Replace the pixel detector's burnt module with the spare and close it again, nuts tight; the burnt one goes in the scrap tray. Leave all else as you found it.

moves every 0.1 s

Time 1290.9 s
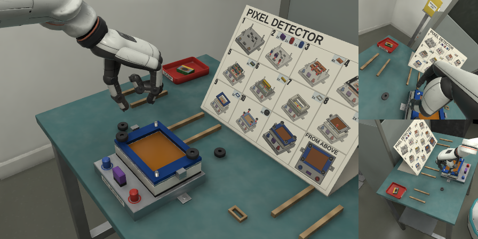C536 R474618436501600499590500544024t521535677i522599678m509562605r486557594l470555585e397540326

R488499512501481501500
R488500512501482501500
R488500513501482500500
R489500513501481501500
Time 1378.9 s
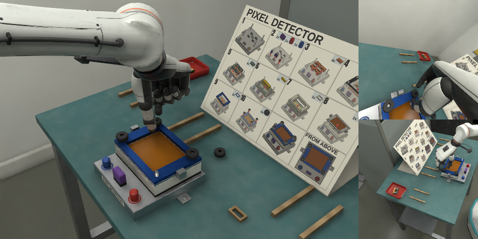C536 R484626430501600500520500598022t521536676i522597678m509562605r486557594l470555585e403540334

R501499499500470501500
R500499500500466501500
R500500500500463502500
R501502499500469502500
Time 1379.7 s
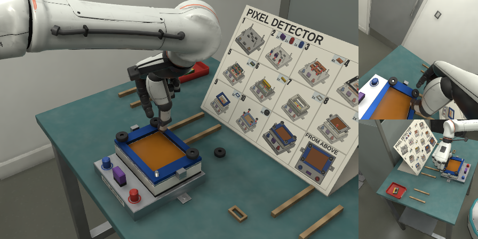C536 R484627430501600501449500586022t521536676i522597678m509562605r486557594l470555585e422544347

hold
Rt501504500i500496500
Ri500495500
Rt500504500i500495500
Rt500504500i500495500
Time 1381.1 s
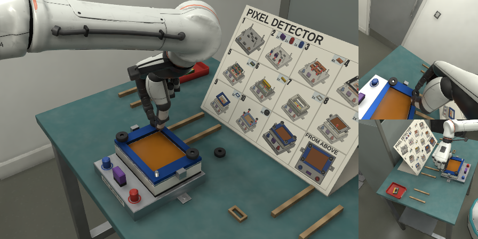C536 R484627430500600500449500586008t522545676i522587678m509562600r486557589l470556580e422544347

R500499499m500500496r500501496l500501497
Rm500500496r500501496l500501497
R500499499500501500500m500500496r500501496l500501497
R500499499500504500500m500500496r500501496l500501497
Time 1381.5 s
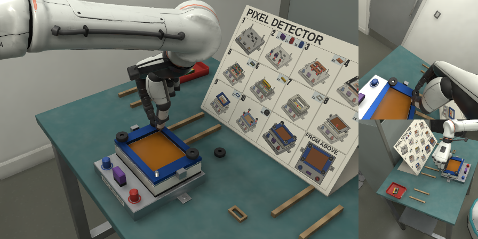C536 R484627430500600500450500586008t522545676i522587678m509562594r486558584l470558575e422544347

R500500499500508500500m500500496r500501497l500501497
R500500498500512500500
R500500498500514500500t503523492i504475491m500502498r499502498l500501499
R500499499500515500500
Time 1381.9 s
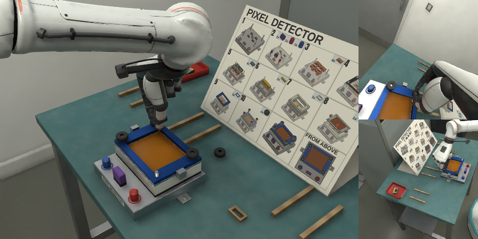C536 R484627430500600500465500594008t519545676i522586678m509563590r486559581l469559573e418542344

R500500499500516499500
R500500498500516499500t506523493m500500499r500502499
R500499498501516499500
R501500498501516499500
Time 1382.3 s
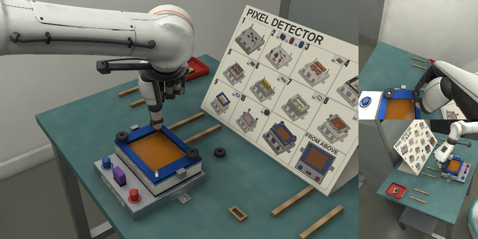C536 R484627430500600500488500599008t518546676i522586678m509564589r486561580l469560572e411541340

R501500498500516499500
R501499498500516500500t508523493i504476491
R501499498500516500500
R500500498500516499500
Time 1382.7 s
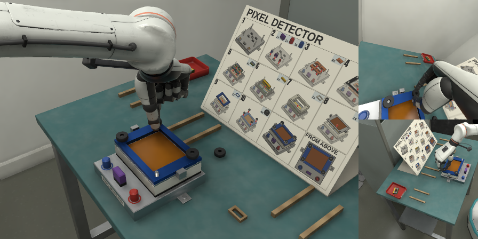C536 R484627430499600500512500599008t518546676i522586678m509564589r486561580l469560572e406540336

R500500498500517499500
R500499498500516499500
R500499498500516499500t510523493
R501500498500517499500
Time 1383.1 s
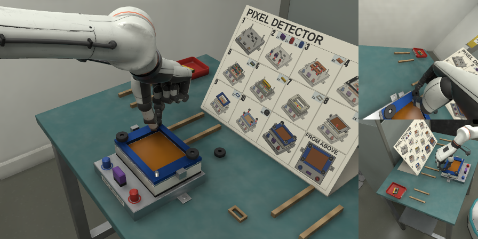C536 R484627430499600500536500593007t517546675i522586678m509564589r486561580l469560572e401540333

R501500498500515499500
R500500498500511500500
R500500498500507500500t512523493
R500500498499506499500
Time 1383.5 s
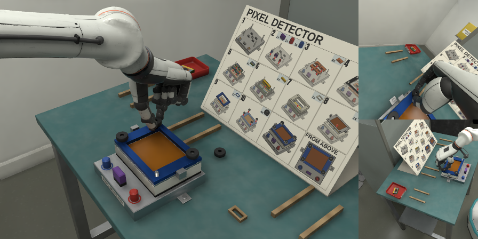C536 R484627431499600500550500587007t517546675i522586678m509564589r486561580l469560572e399540331

R500499499500499500500
hold
R500500499
hold
Rt512524492i503478492
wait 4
Rt513524492
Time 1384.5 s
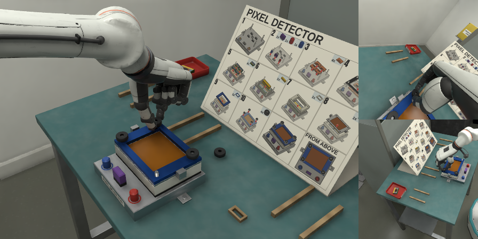C536 R484627431499600500549500587008t519546676i522586678m509564589r486561580l469560572e399540331

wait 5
Rt507512497i502489497
Rt499500500i500499500
Rt500499500i500501500
Rt501499500i500501500
Rt502498500i500502500
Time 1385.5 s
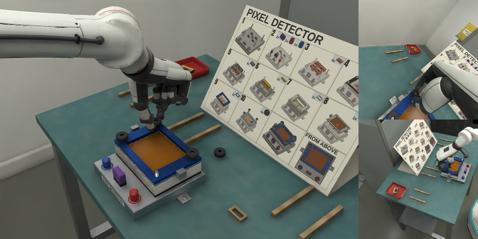C536 R484627431499600500549500587011t518543676i522588678m509564589r486561580l469560572e399540331

Rt501498500i499502500
Rt502491500i499510499m500499506r500497504l501497503
Rr500498504l500498504
Rt502495501i500506500m499499511r500498509l501498508
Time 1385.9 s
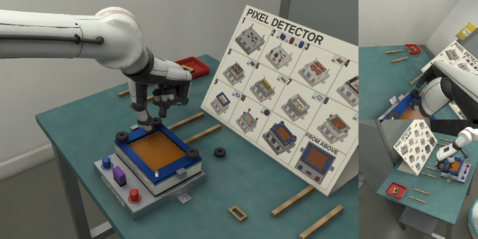C536 R484627430499600500550500587024t521535676i521598677m509562595r486559584l469557576e399540331

Rr500500506l500499505
Rm500501505r500499503
Rm500500503r500500503l500500502
Rm500500503l501500502
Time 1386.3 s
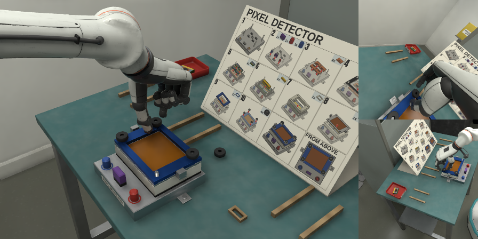C536 R484627430499600500550500587024t521535677i522599678m509562602r486558590l469556581e399540331

Rm500500503r500500503l501500502
Rm500500503r500499502l501500502
Rr500499502
Rr500499502l500499502
hold
R501500499
hold
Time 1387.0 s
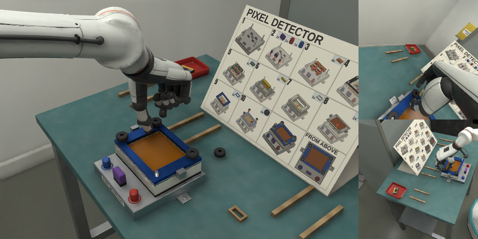C536 R485628430499600500550500587024t521535677i522599678m509561605r486557594l470555585e399540331

hold
hold
R499495499
R499491499
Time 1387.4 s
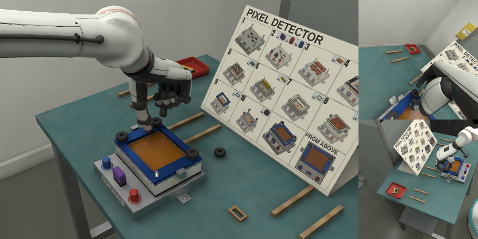C536 R485627430499600500550500587024t521535677i522599678m509562605r486557594l470555585e399540331

R499486500
R500483500500499500500
R502483500499493500500
R505486499499486499500
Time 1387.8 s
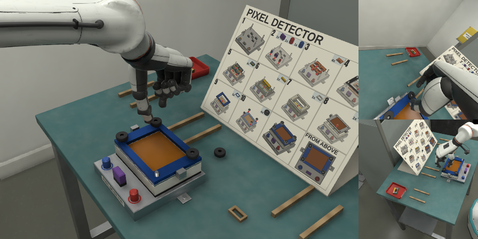C536 R485620430500600500546500589024t521535677i522599678m509562605r486557594l470555585e398540330

R511491498499483499500
R518495496500483500500
R524498496500483501500
R529498495500483501500
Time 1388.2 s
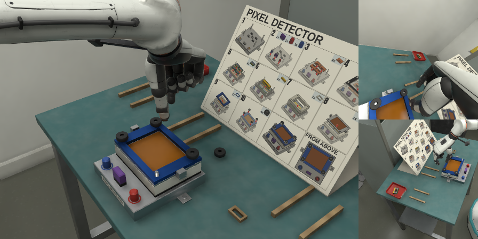C536 R492617429501600499521501598024t522535677i522599678m509562605r486557594l470555585e406540336

R531499493500483501500
R532500492500483501500
R534500492500483500500
R536500492500483500500
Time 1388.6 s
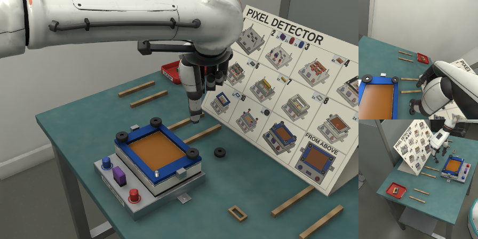C536 R508617426501600500491500600024t522535677i522599678m509562605r486557594l470555585e423544344

R536503492500484501500
R533508492500484501500
R525516494500483500500
R515525497499483500500
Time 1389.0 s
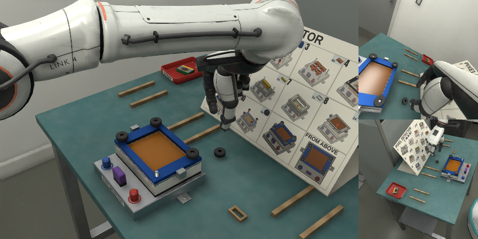C536 R520621423500600501468500595024t522535677i522599678m509562605r486557594l470555585e442552351

R506529499499484500500
R501530500499485500500
R499526500500491500500
R499523500500497500500
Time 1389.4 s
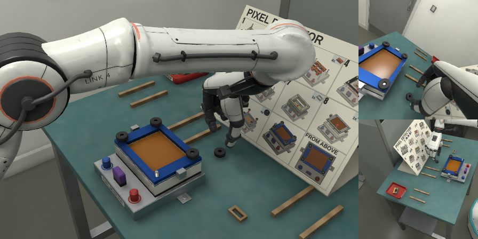C536 R522634423500600500449500586024t522535677i522599678m509562605r486557594l470555585e450559355

R499517499
R498514499
R499508499
hold
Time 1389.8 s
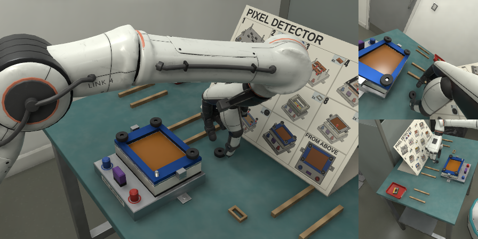C536 R522640423500600500449500586024t522535677i522599678m509562605r486557594l470555585e451559355

hold
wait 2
R499500499
R499502499
R500504499
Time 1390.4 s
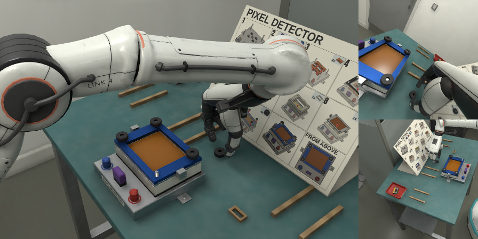C536 R522641423500600500449500586024t522535677i522599678m509562605r486557594l470555585e451559355

R500505499
R500505499
R499504499
R499504499
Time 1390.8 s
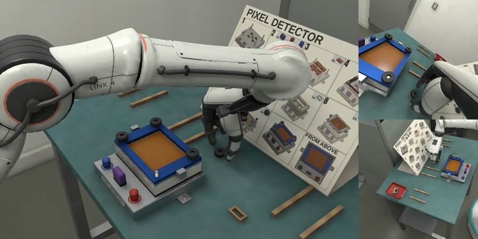C536 R522643423500600500449500586024t522535677i522599678m509562605r486557594l470555585e451560355

R499503499500499499500
R500502500
R500502500500500500500
R499503499
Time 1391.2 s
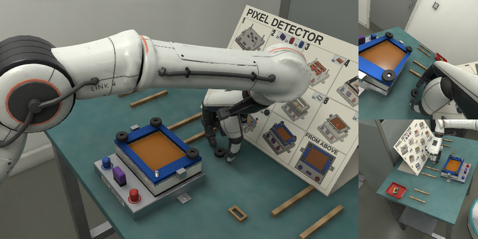C536 R522645423501600500449501586024t522535677i522599678m509562605r486557594l470555585e452560355

R498502499
R498501499
R499501500
R499500500
hold
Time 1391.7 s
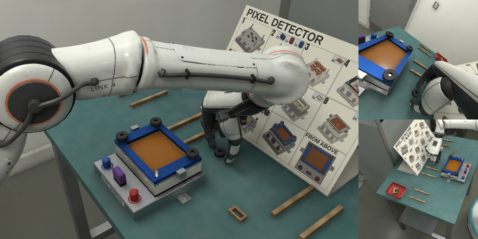C536 R522646423501600500449501586024t522535677i522598678m509562605r486557594l470555585e452560355

hold
Rt500504500i500497500
Rt500506500i500495500
Rt500506500
Rt500506500i500495500
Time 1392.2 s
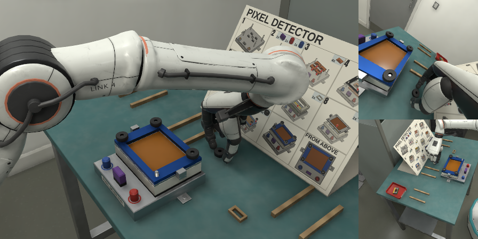C536 R522646423501600500449501586016t522540677i522594678m509562605r486557594l470555585e452560355

Rt500505500i500495500
Rt500505500i500495500
Rt500505500i500494500
Rt499505500i500494500
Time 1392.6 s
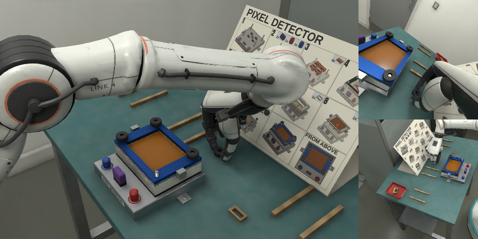C536 R522646423500600500449500586009t522545677i522590679m509562605r486557594l470555585e452560355

R500499499t500503499i500497499
R500495499t500506498i501494498m500500498r500501498l501501498
R500490500t501510497i501490497m500499495r500500496l501501496
R500484500t501511497i501490497r500500496
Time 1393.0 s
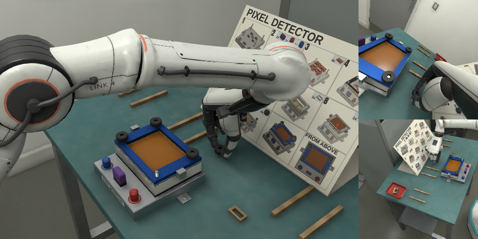C536 R522643423501600500449500586007t522546677i522588678m509561602r486557591l470556582e451560355

R499481500t501512497i502489497m500500495r500500496l501501496
R499478499i502489497m500500495r500500496l501501496
R499475499t501511497m500500496r500500496
R499474500m500500496r500501496l500500497
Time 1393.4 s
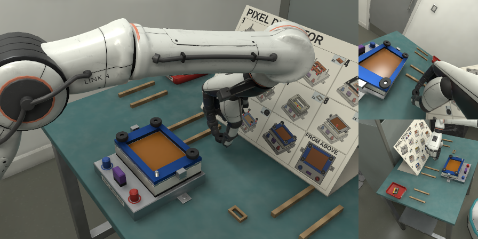C536 R522633423501600500449500586007t522546677i522588678m509561597r486557586l471557577e450559355

R498473500m500500496r500501496l500500497
R497473499m500500496r500501496l500501497
R494475496m500500496r499501497l500501497
R487480488
